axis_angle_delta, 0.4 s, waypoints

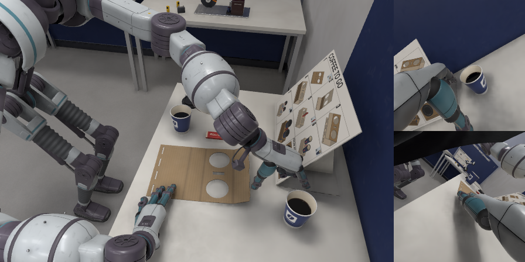R 617 -479 760, 14 22 -97, -3 98 22, 35, tips 72 128 92, 38 177 119, 6 189 127. L 937 -327 870, 15 2 -99, -98 -11 -15, 85, tips 21 14 152, 22 -127 153, 8 -55 92. Camera 791 -826 1521, -14 71 -69, 98 20 0

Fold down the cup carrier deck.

right position: 0.0 -0.2 -0.7; rotation: -1.00 0.07 0.01 2.6; gripper: 2.0; thumb: 0.0 0.0 0.0; index: 0.0 -0.6 0.7; middle: 0.1 -0.8 0.8
left position: -0.7 0.0 -3.3; rotation: -0.37 0.93 -0.04 0.8; gripper: 8.5; thumb: 0.0 0.0 0.0; index: 0.0 -0.2 0.0; middle: 0.0 0.1 0.0
